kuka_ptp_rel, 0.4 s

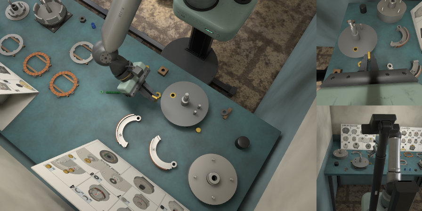R joints 4 37 1 95 -133 -67 -127, 574 122 91, -9 69 -72, 99 12 0, 7. Torso joints 485. Camera 811 318 863, -27 -19 -94, -58 81 0

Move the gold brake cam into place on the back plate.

PTP_REL {A1 1.06, A2 -8.70, A3 0.07, A4 14.56, A5 4.97, A6 6.79, A7 -2.00}
GRIP(0.0)
